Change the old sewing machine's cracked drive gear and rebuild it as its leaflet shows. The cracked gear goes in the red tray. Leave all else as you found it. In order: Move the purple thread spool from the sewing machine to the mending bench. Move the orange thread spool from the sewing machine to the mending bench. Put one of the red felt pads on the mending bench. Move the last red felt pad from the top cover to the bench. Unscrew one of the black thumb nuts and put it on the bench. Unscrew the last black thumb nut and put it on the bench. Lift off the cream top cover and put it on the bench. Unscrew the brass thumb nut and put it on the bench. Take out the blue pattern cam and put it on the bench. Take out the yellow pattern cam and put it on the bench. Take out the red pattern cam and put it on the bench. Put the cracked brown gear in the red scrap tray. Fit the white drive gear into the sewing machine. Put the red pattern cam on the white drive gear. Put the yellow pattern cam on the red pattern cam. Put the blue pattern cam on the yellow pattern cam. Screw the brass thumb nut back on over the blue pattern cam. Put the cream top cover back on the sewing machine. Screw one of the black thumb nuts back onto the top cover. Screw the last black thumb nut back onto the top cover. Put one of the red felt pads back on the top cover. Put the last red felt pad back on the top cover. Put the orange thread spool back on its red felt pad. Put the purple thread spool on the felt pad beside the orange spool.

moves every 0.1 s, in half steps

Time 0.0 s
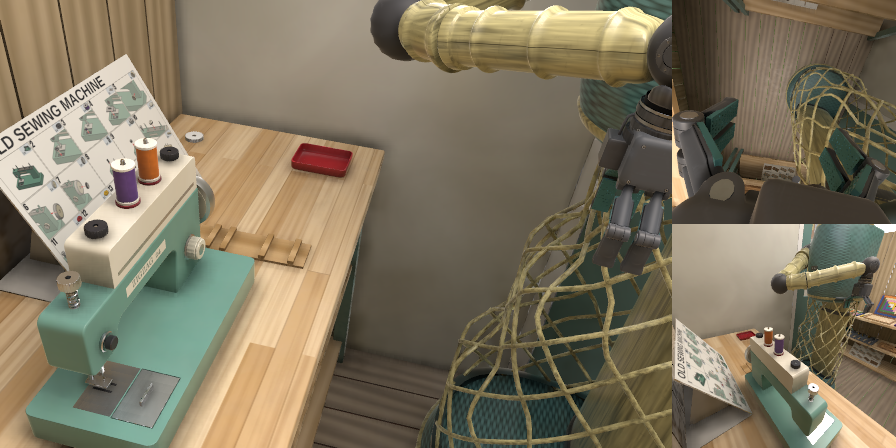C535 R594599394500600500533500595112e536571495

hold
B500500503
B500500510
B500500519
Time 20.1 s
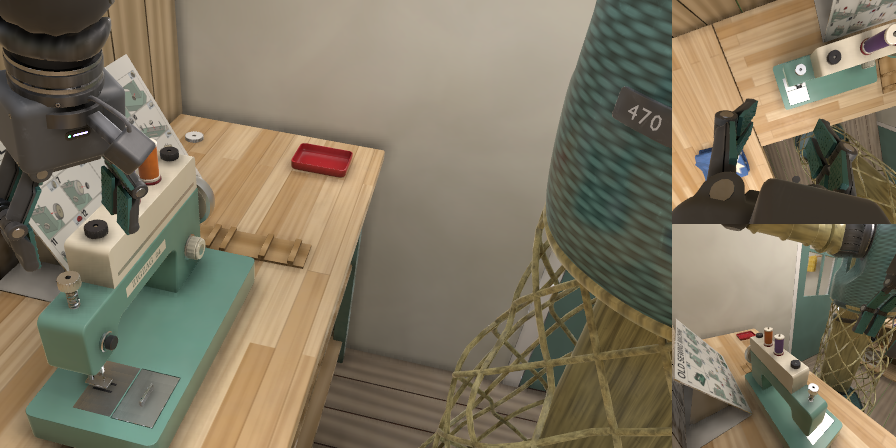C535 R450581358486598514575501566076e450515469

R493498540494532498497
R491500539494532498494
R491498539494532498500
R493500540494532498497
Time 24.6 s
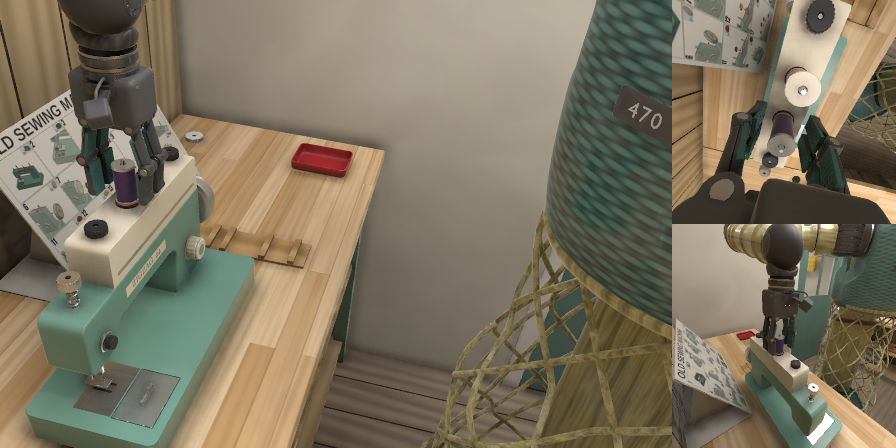C535 R443604412500600500598500479055e486520522

hold
hold
hold
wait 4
R498498499500500500485
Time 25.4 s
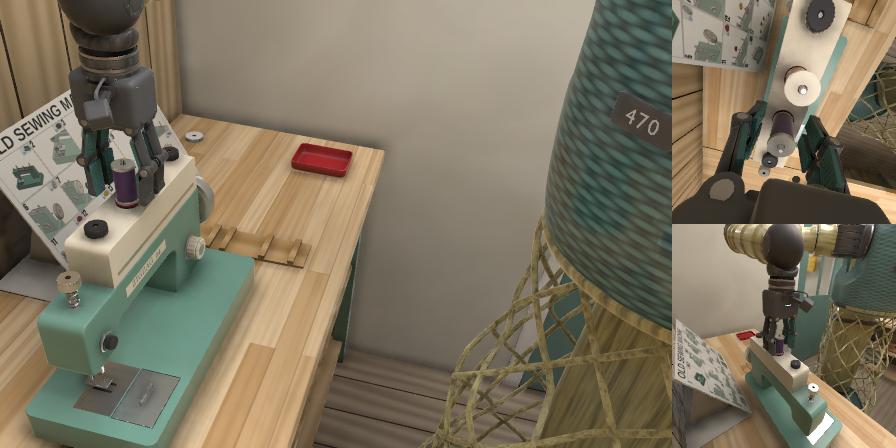C535 R443603412500600500598500479055e486521522

hold
hold
R501498498
hold
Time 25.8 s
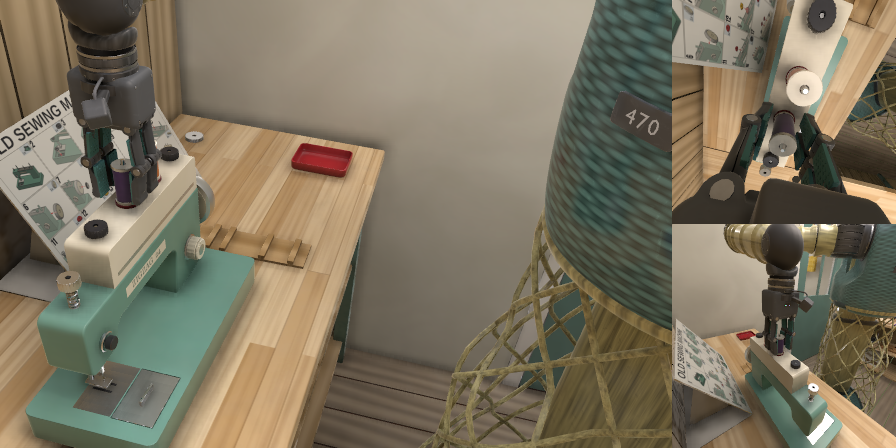C535 R443603412500600500598500479040e486521522

hold
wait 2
R500500500502500501481
hold
R501500498500500500500
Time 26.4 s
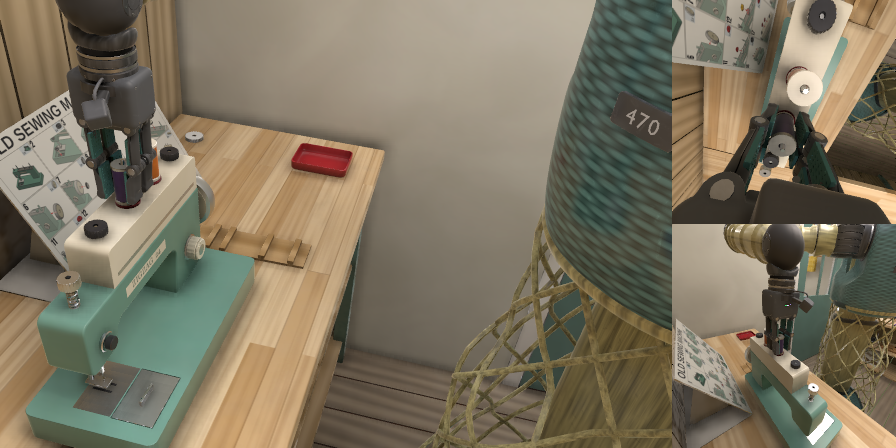C535 R443603412500600500598500479026e486521521

hold
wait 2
R501484498e500484500
R501470498
R503464499
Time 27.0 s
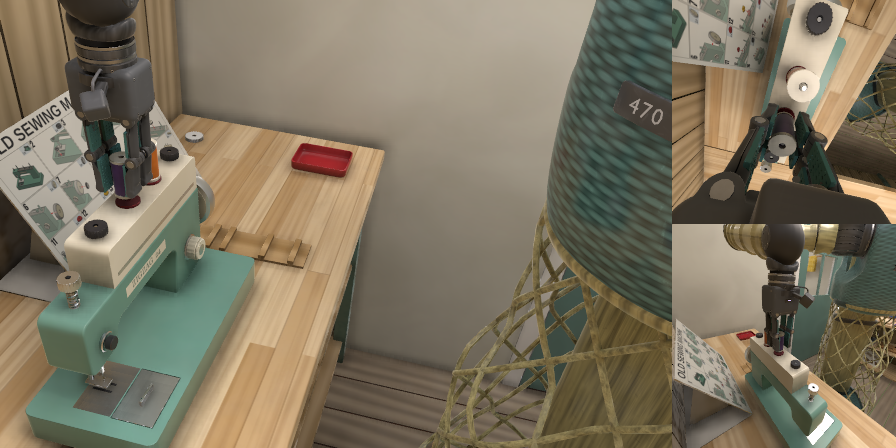C535 R443600412500600500598500479026e486518521

R503464499
R501462498
R501462498
R501462498
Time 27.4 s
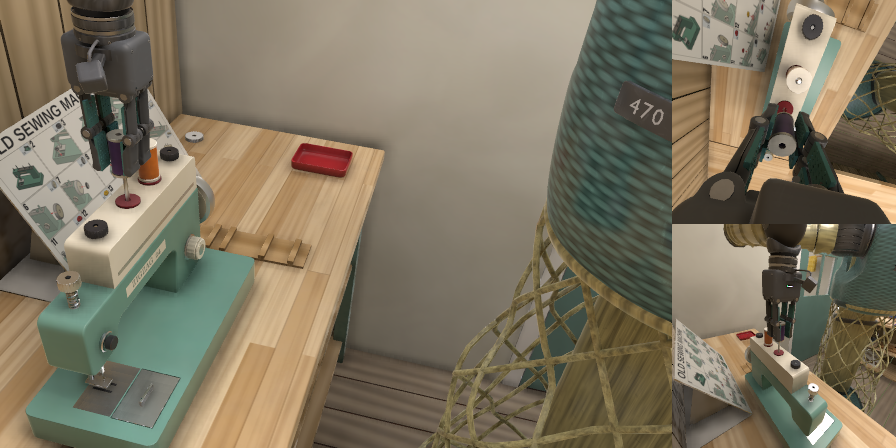C535 R443592412499600500598501479026e487517522

R501462498
R500468500
R500476500
R501486498
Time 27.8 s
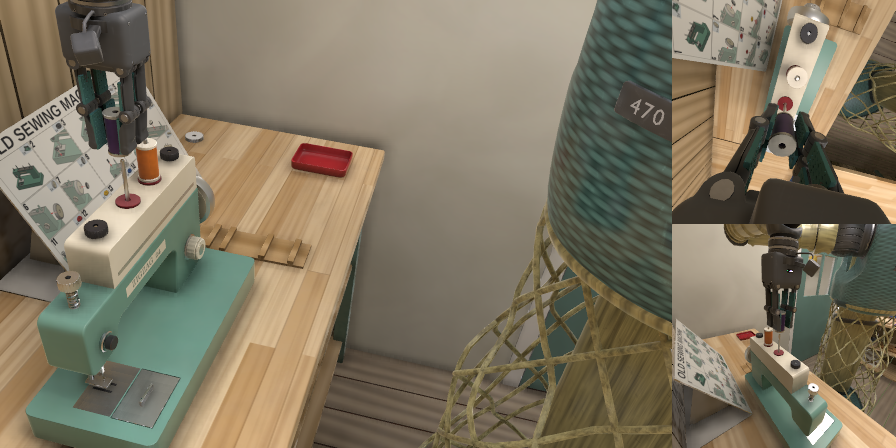C535 R443585412499600500598501479026e488516523

hold
hold
hold
R505498515
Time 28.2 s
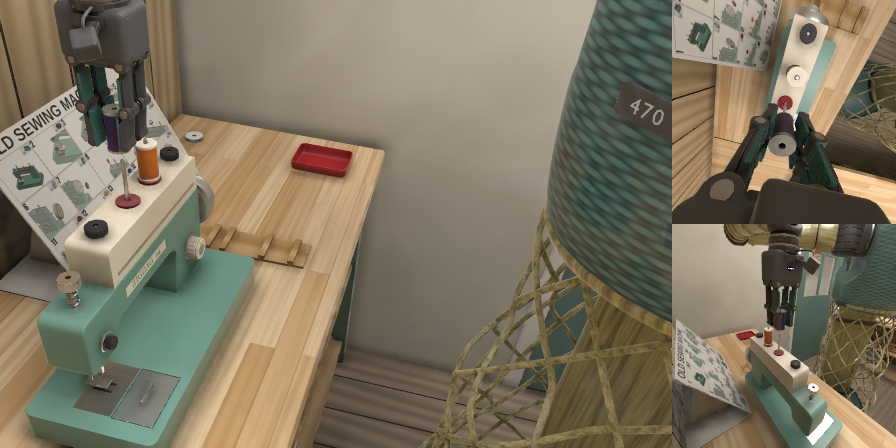C535 R443584412500600500598500479026e488515523

R511498532
R518500546
R521500556
R524498565
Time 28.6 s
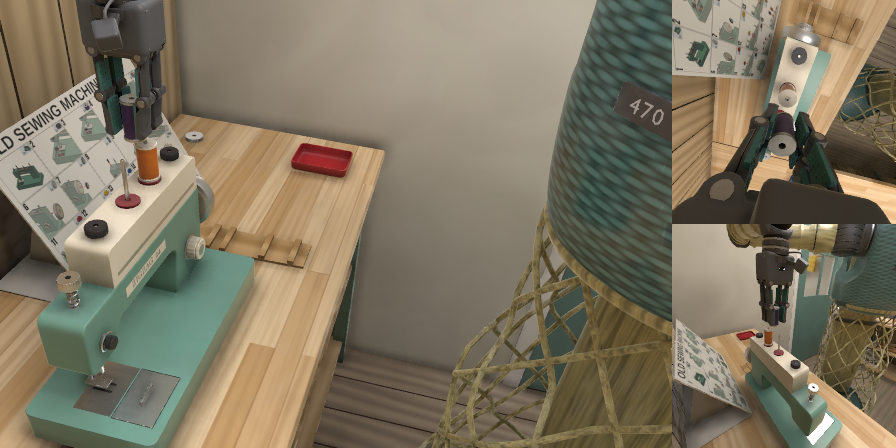C535 R446585422499600500598501479026e497516530

R526498575
R528500586
R529500591
R530500592
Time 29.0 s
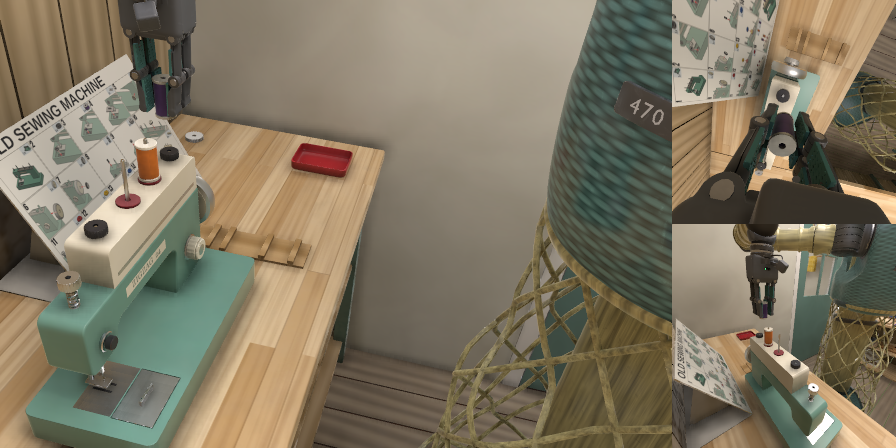C535 R451585440499600499598500479026e516518541

R530500592
R533506590e600500535
R536516589
R534524589
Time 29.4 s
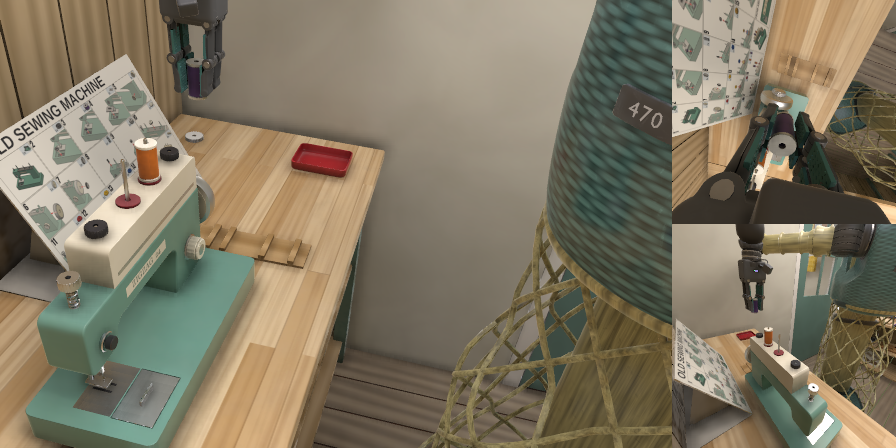C535 R458587461500600500598500479026e539519550

R530530587
R529540585
R529546580
R526552575
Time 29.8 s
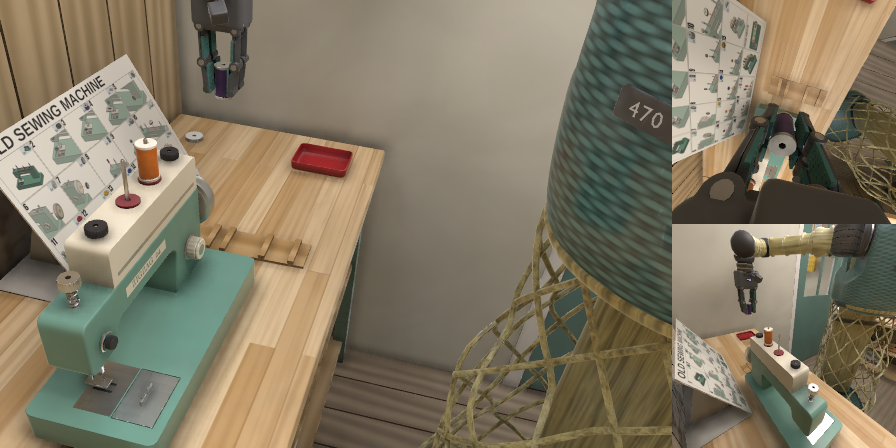C535 R465595480500600500598500479026e559519553

R529560569
R529562569
R530560570
R530560570
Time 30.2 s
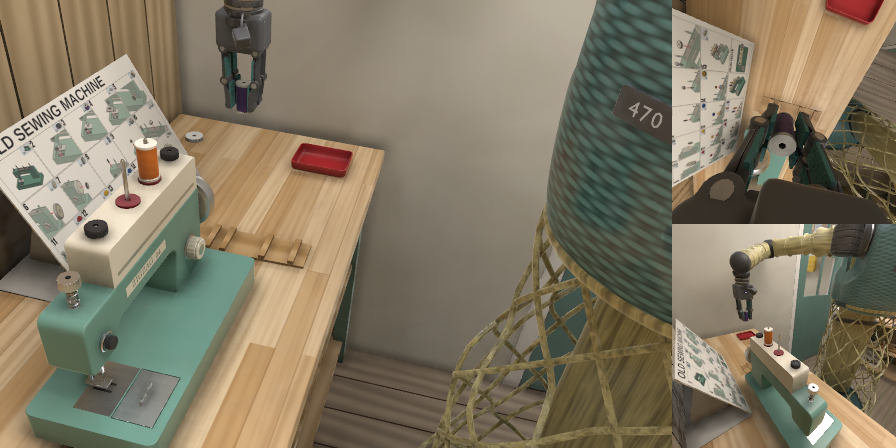C535 R471609496500600500598500479026e571518554

R530560570
R530560570e537492499
R531560568
R531560568
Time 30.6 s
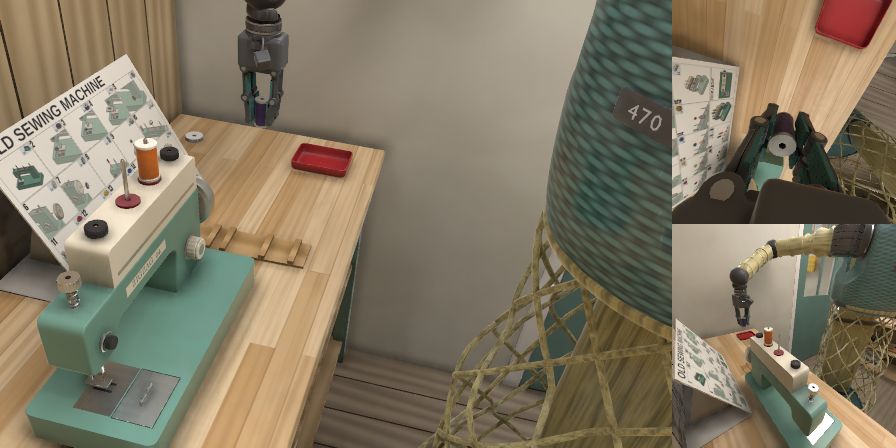C535 R477623512500600500598500479026e579517554

R530558570
R529556567
R527554562
R521552549
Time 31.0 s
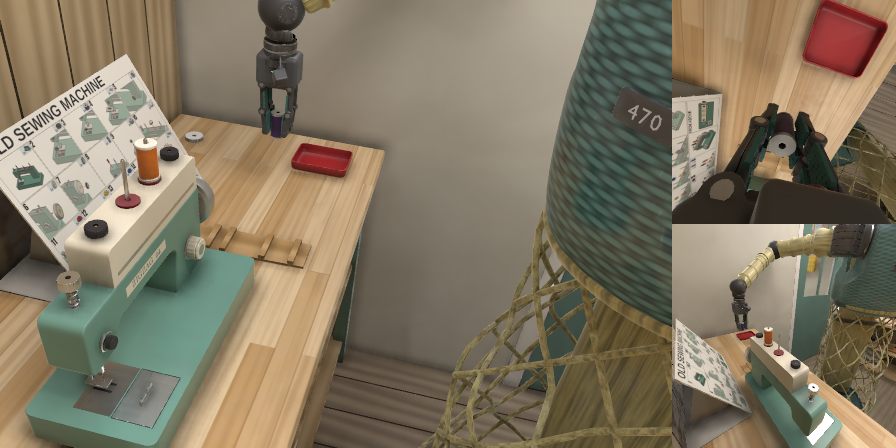C535 R483636527500600500598500479026e584518553

R516550536
R510550523
R505548515
R503548508
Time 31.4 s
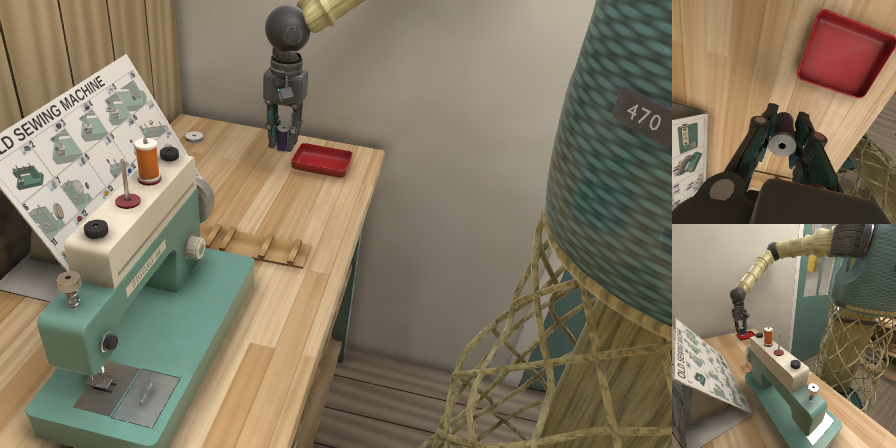C535 R485648534500600500598500479026e582520553

R506546502
R503546499
R501542498
R501534496
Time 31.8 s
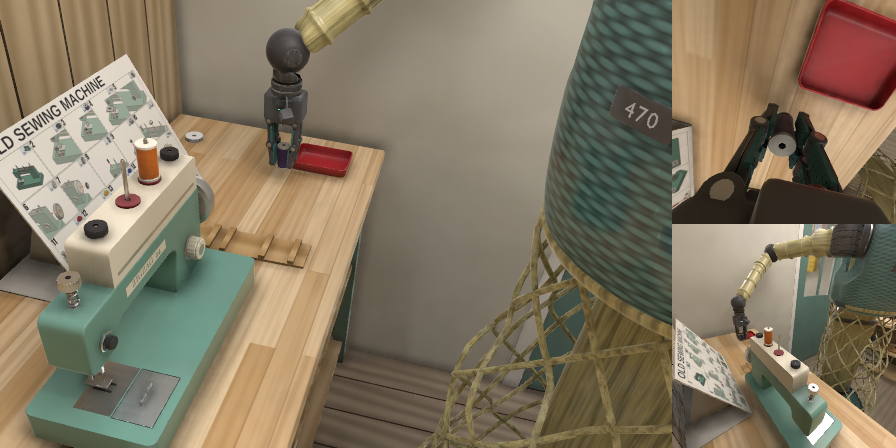C535 R486659535500600500598500479026e577524554

R501524498
R503510499
R504500495
hold
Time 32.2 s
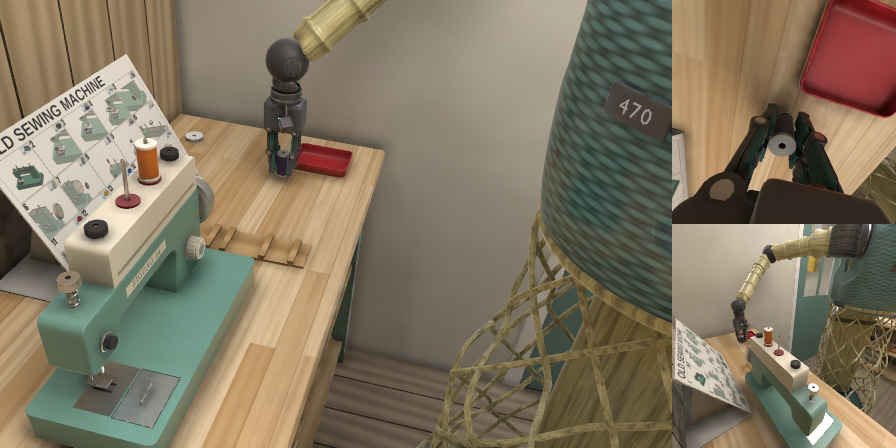C535 R486663535500600500598500479026e575524554

hold
hold
hold
hold
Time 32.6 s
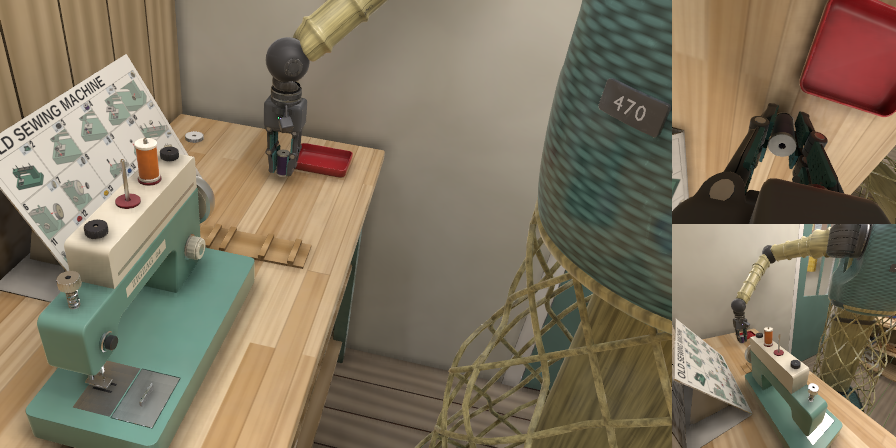C535 R486663535500600500598500479026e576524554

R504498491
hold
hold
hold
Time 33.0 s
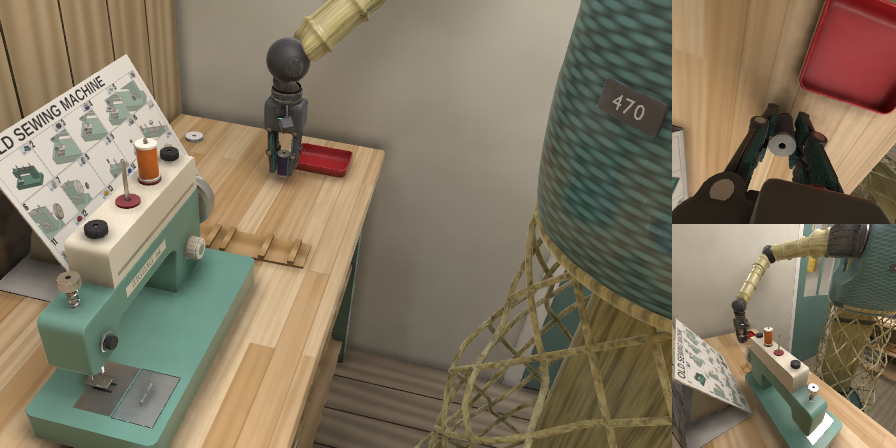C535 R486662534499600500598501479026e576524554

R501508498
R499518497
R499522497
R500522500
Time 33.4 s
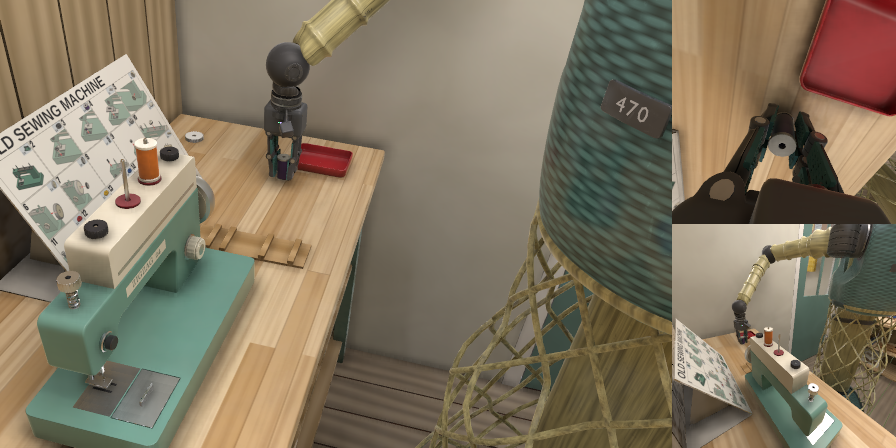C535 R486665534500600500598500479026e574525554

R500520500
R500516500
R500516500
hold
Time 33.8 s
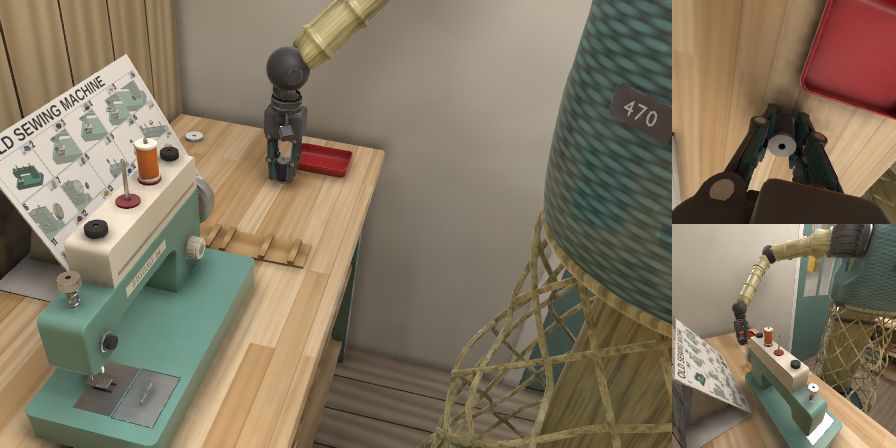C535 R486666533499600500598501479026e572526554

hold
hold
R499508504
R499500504
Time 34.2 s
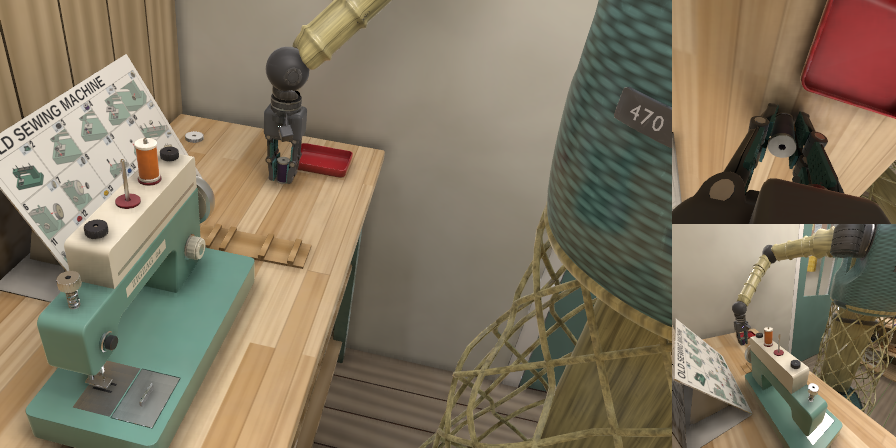C535 R486667533500600500598500479026e571526553

hold
R501498498
hold
hold
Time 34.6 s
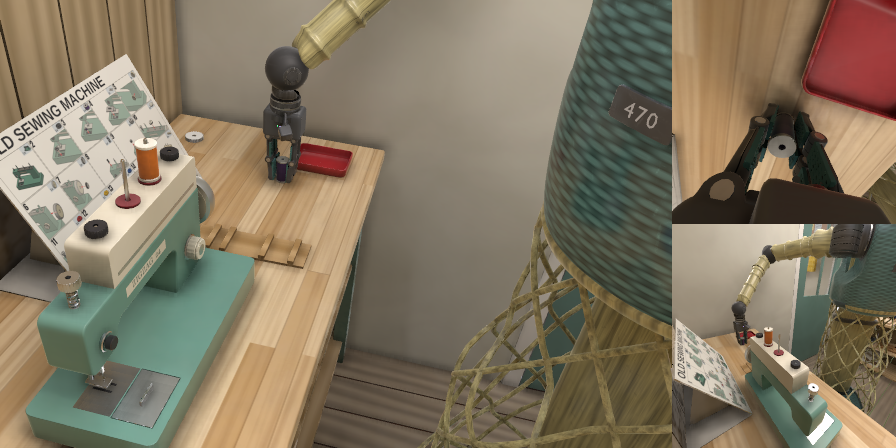C535 R486667534500600500598500479026e572526554

R503498497500500500524
hold
hold
hold
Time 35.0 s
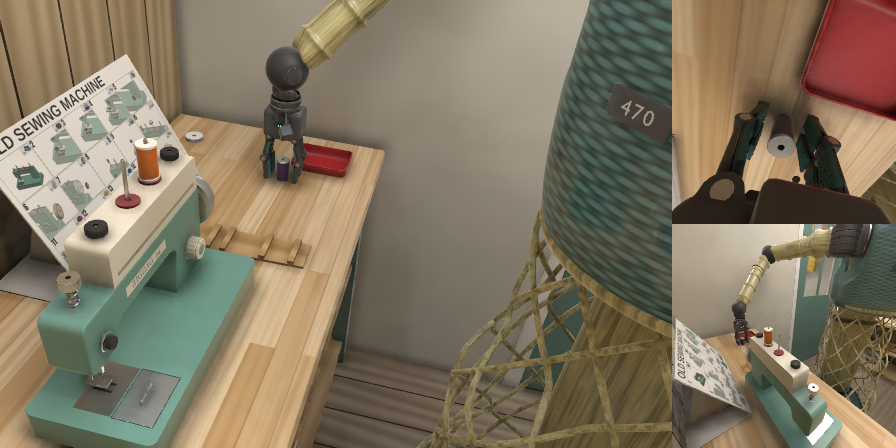C535 R486667534500600500598500479050e572526554

hold
hold
R501498496
hold
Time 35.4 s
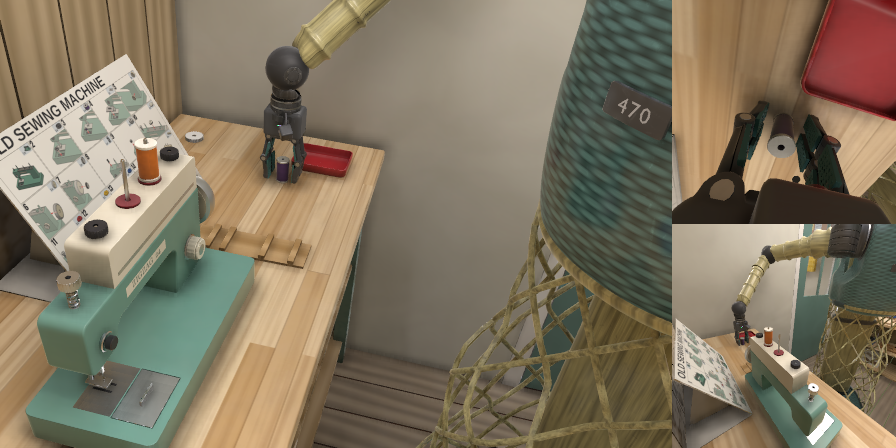C535 R486667534500600500598500479050e573526554

hold
R501500498
hold
hold
R501500496
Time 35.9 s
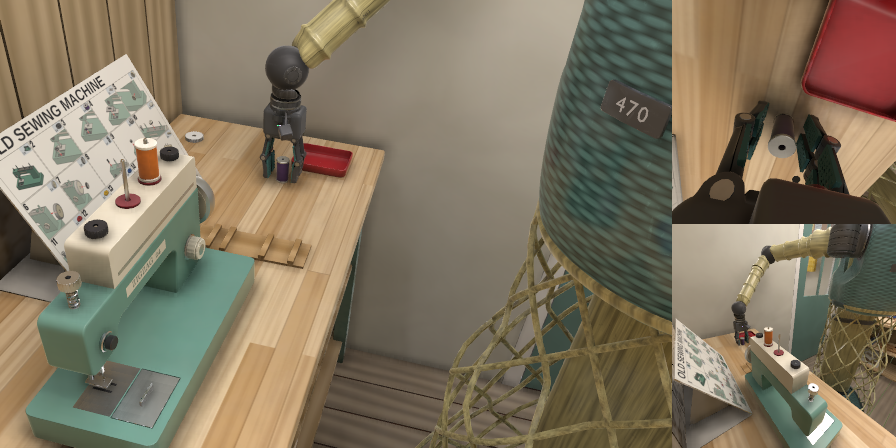C535 R486666534500600500598500479050e573525554

R501498496
R501484496
R501468496
R503454497
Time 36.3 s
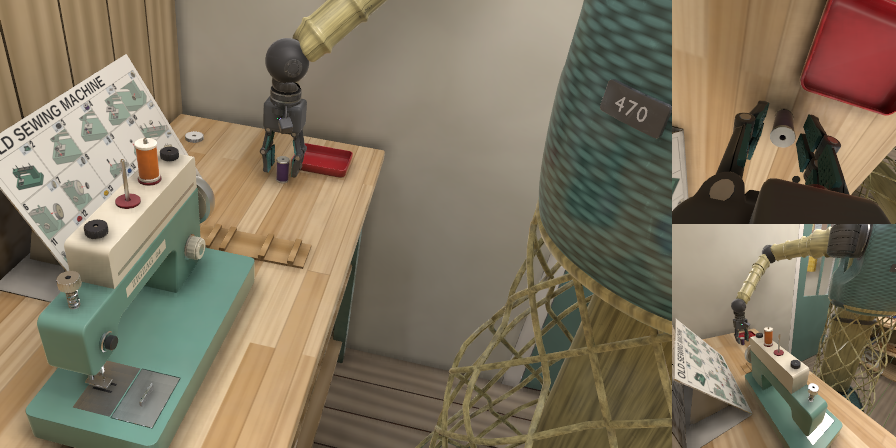C535 R486661534500600500598500479050e575524554

R503444497
R501440496
R499438491
R494438483
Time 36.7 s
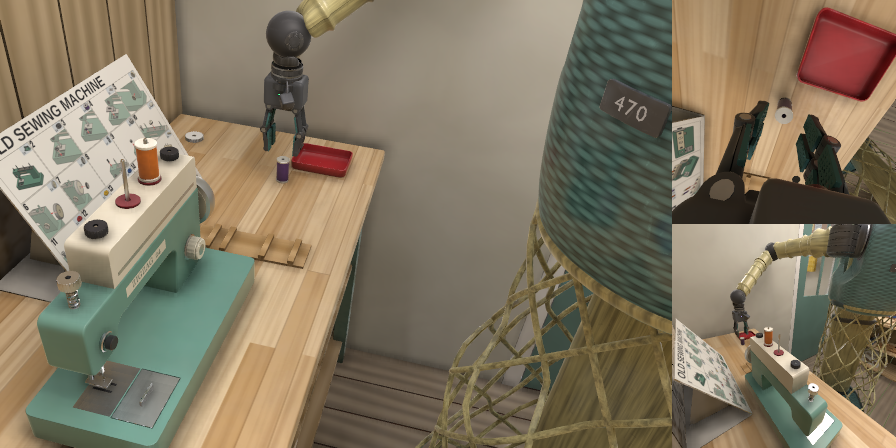C535 R486648533499600500598501479050e582519553

R489440472
R484442459
R478440446
R474440436
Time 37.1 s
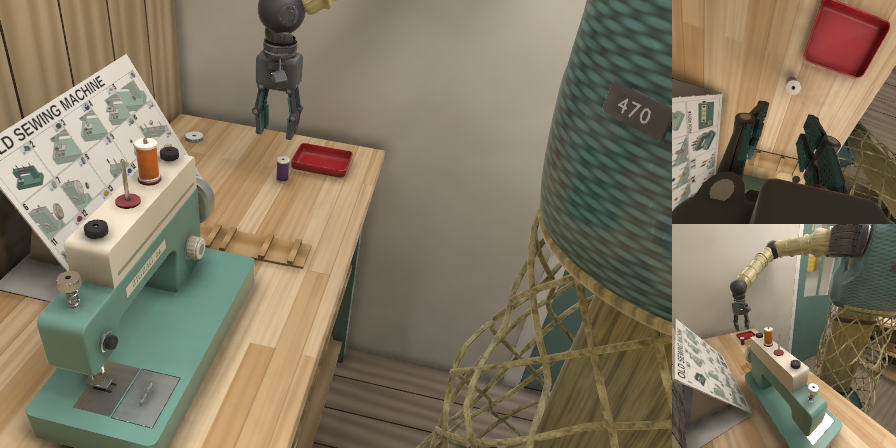C535 R482634523499600500598501479050e584516553

R472440429
R470440428
R468442429
R468442434
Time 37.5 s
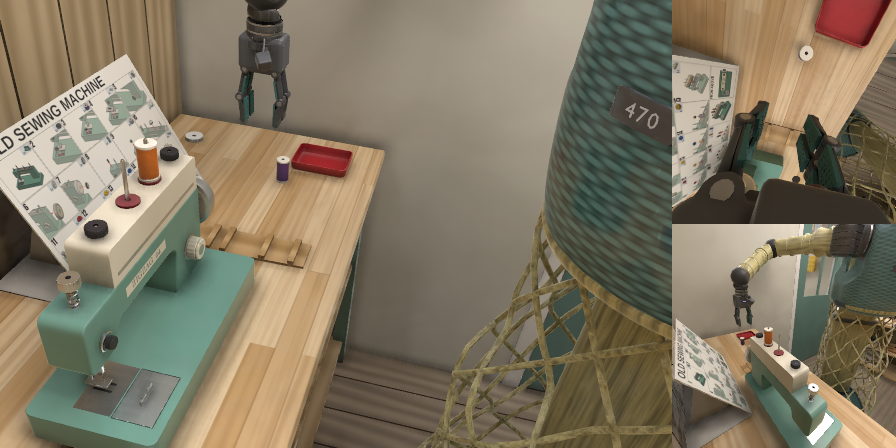C535 R476620507499600500598501479050e578516554

R469442438
R469440438
R467440436
R467440436
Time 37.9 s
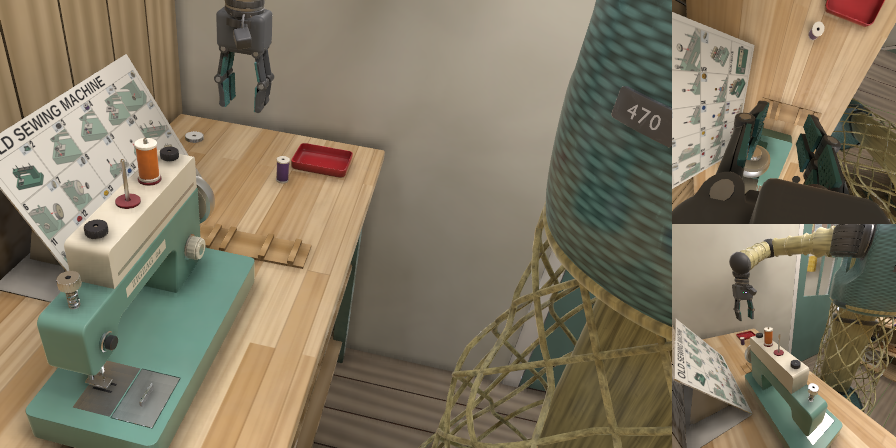C535 R469606493500600500598500479050e570517554

R470438430
R472438424
R474440419
R472448414
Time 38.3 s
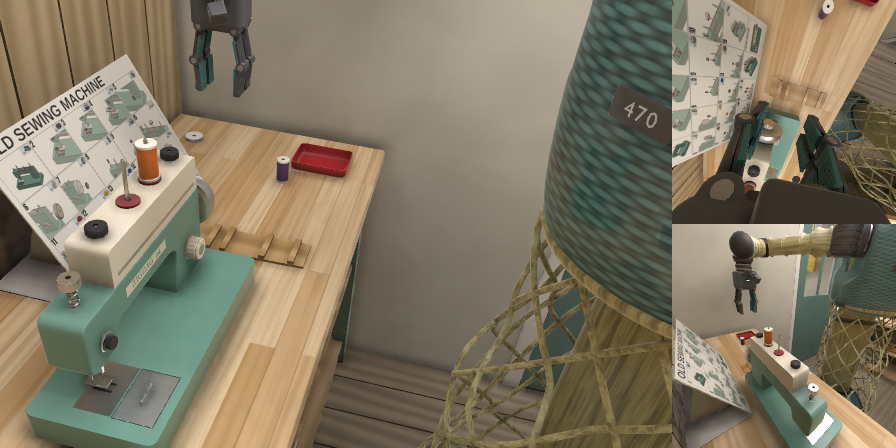C535 R462593477499600500598501479050e557518553

R469460410
R469470410
R471478411
R469488410
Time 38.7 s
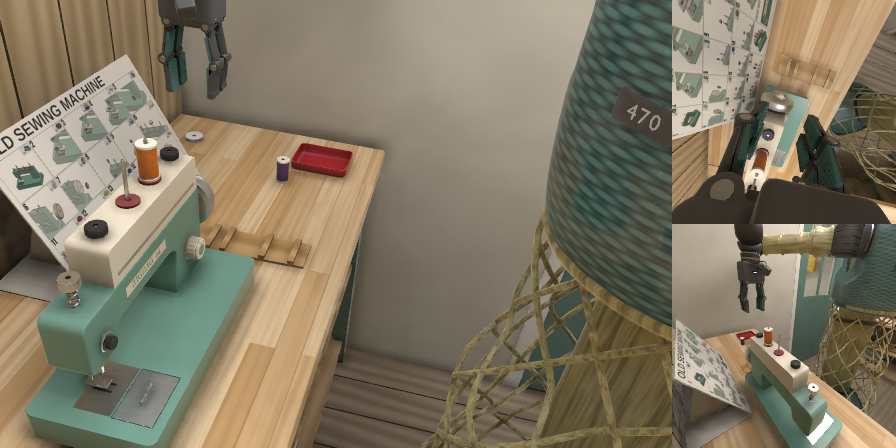C535 R456587457500600500598500479050e537519549

R466498411
R466504411
R469502410
R476500420
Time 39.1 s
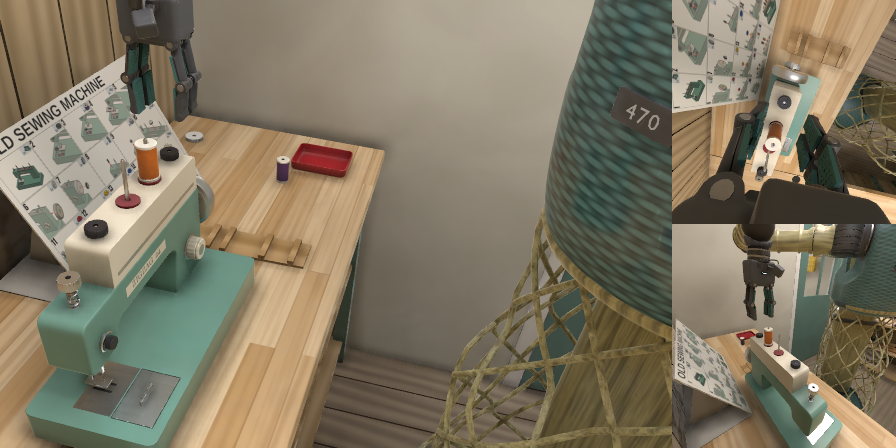C535 R449587438500600500598500479050e514519540

R482502431
R487514445
R489526461
R495534481
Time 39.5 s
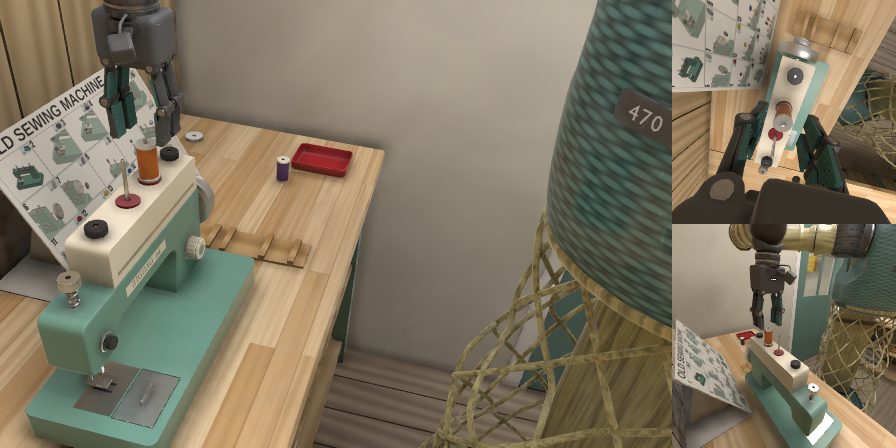C535 R446591427500600500598500479050e502518533

R500538494
R503540499
R503540499
R503534499
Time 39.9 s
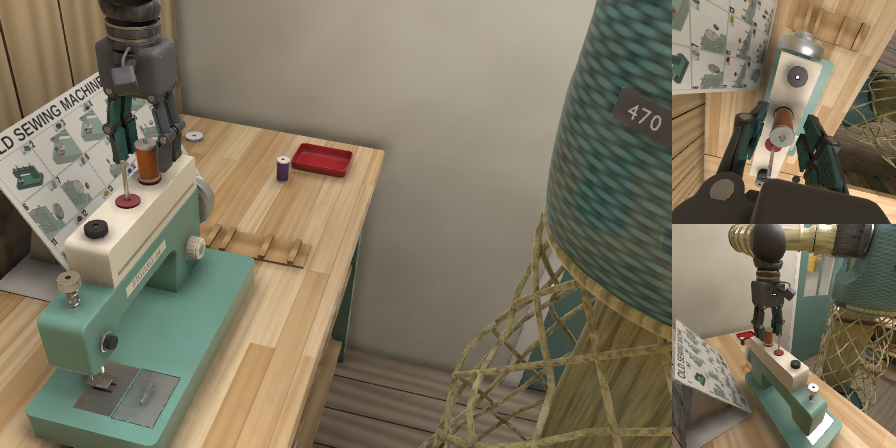C535 R446601427500600500598500479050e500519532

R499524497
R501514498
hold
hold
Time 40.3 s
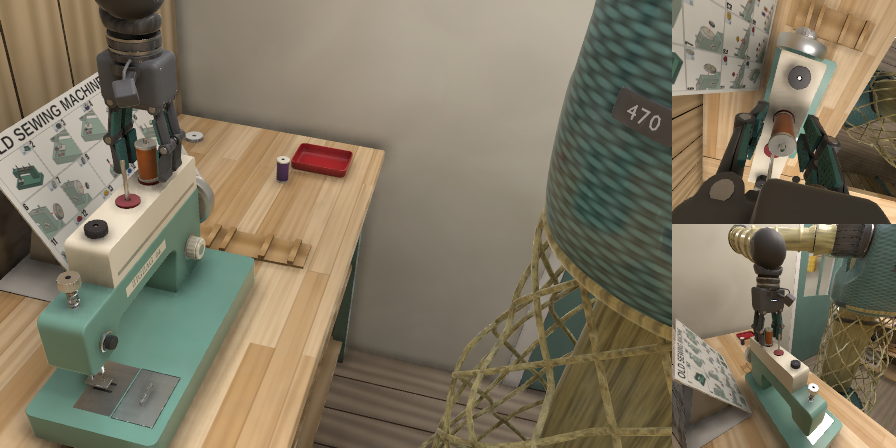C535 R446603427500600500598500479050e499519531

hold
hold
hold
R499500502
hold
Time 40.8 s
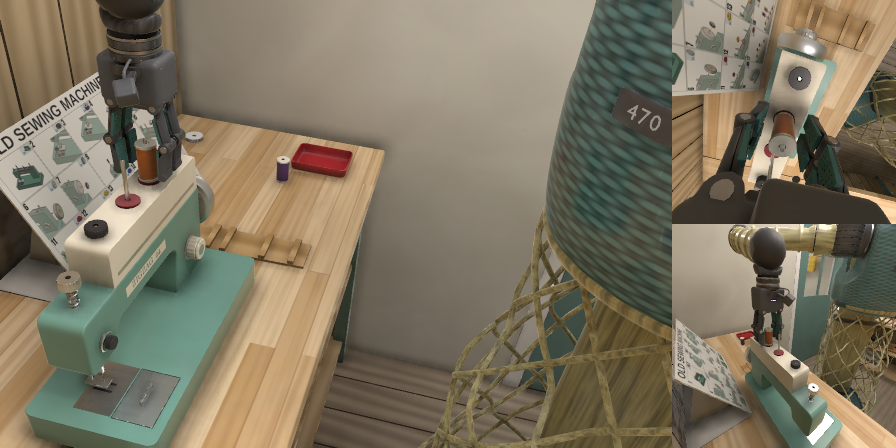C535 R446603427500600500598500479050e499519532

hold
hold
R500498500500500500471
hold
hold
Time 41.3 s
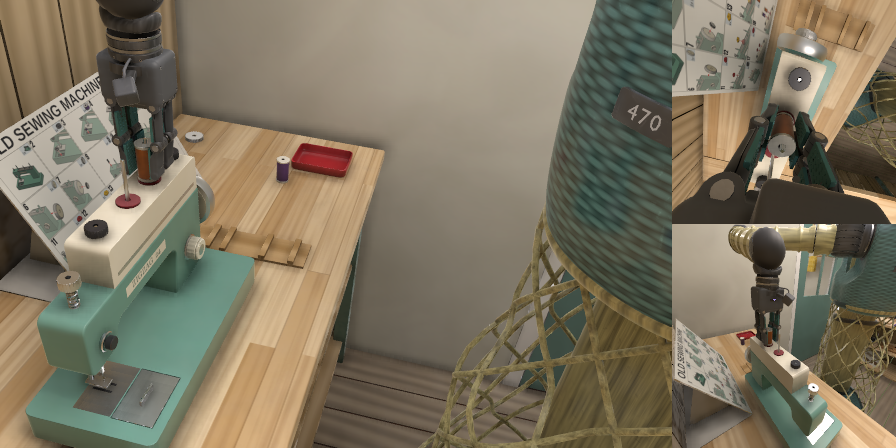C535 R446603427500600500598500479027e499519532

R501500498
hold
hold
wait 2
R500484500
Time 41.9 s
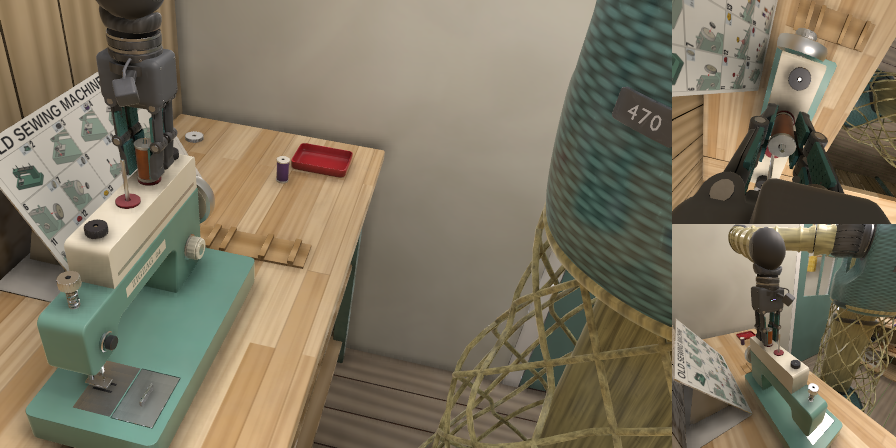C535 R446603427500600500598500479026e499519532

R499468502
R500460500
R500458500
R498460499
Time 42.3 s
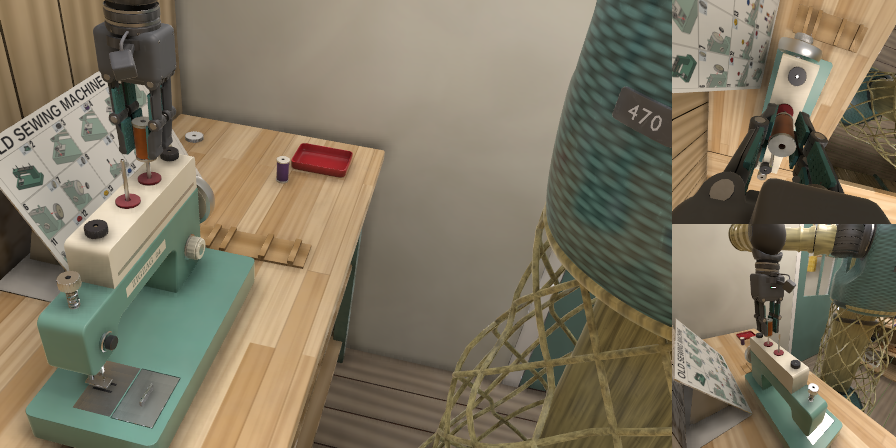C535 R446594427500600499598500479026e501518533

R499460497
R501458498
R504458501
R505462509
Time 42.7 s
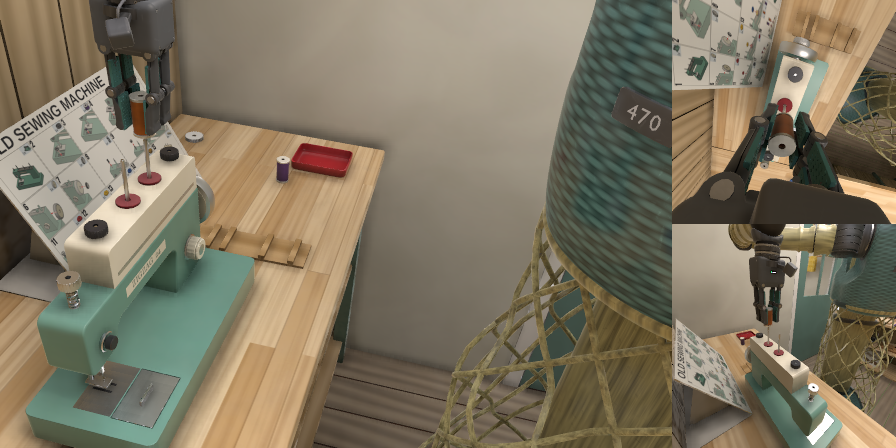C535 R446585428499600499598500479026e502518534

R508468518
R512480535
R519492550
R525500568
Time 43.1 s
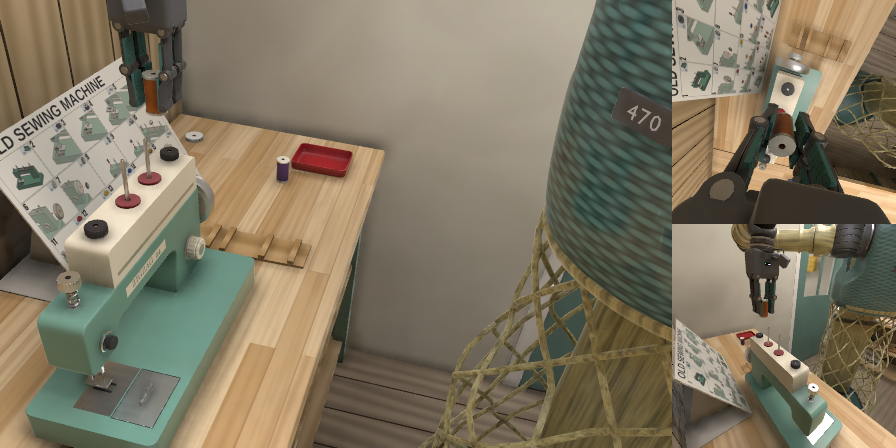C535 R449582437500600499598500479026e510518538

R529504580e585502540
R530504587
R529506591
R530512593e600502531
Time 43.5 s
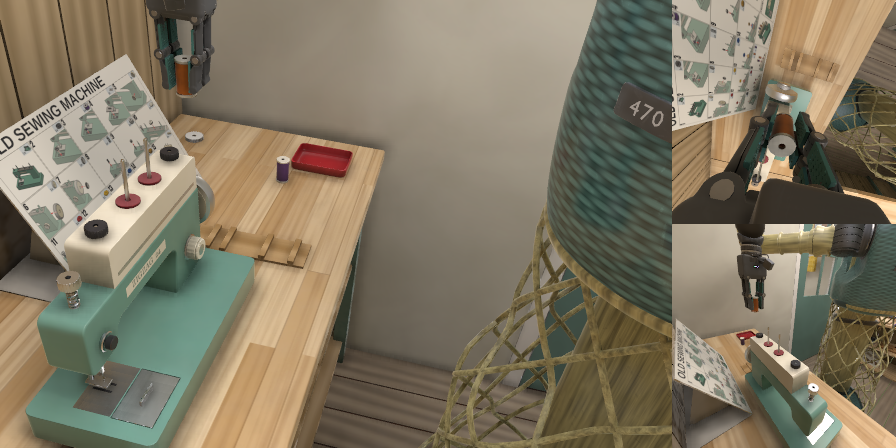C535 R455584457500600499598500479026e531520547

R530518593
R527524590
R522532586
R519544583e571494511
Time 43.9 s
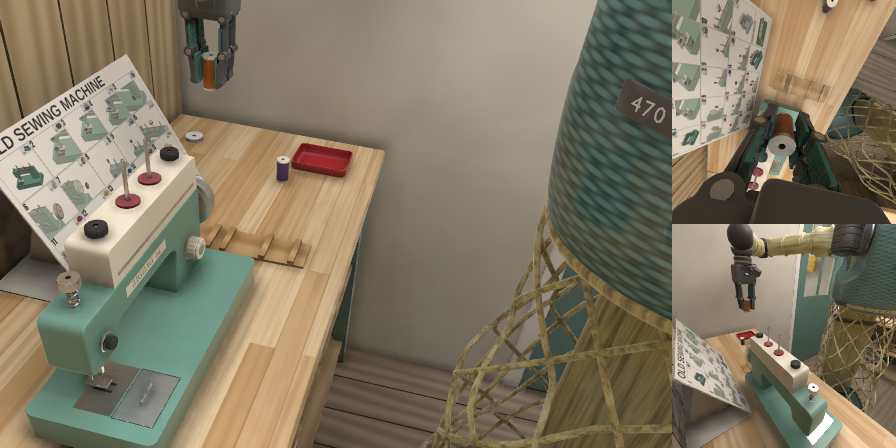C535 R460590477500600499598500479026e552520552

R515556581
R512560578
R508560572
R507562569
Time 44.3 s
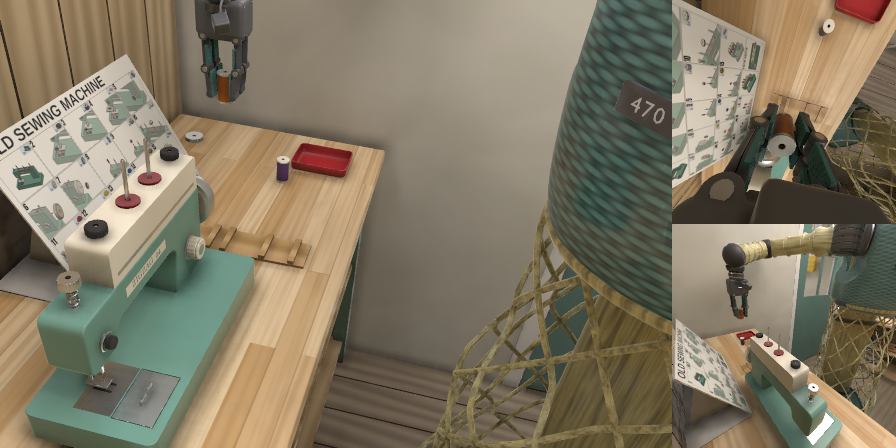C535 R462604494500600499598500479026e563519553

R507564569
R507566569
R507566569e514494501
R507564569
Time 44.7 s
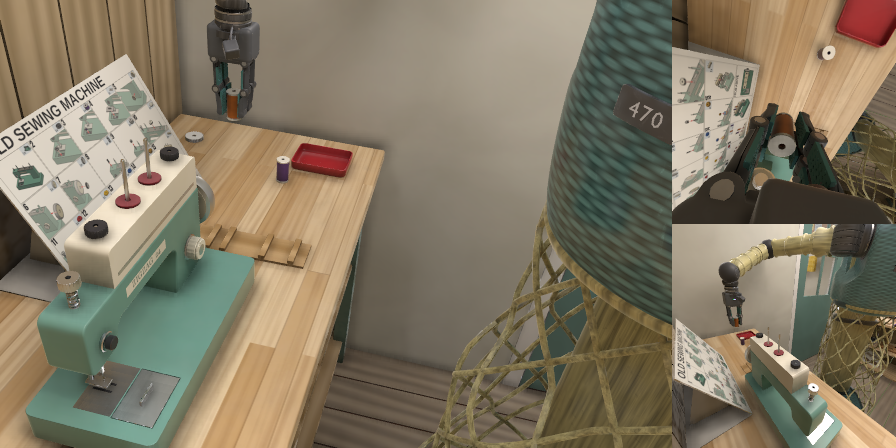C535 R464619510500600499598500479026e567519554

R506562571
R507562569
R510566568
R511564565
